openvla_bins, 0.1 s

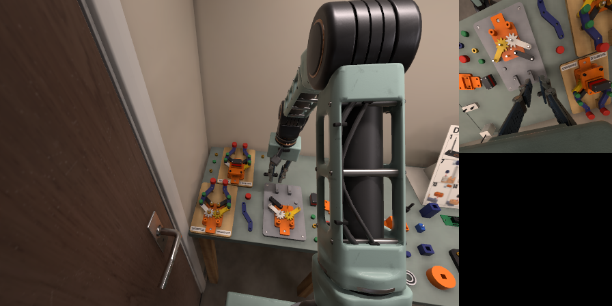R 170 85 804, 0 69 72, -97 -17 15, 20. Base. Camera 1536, 0 -69 -73

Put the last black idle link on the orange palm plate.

129 126 130 127 138 138 38 128 128 128
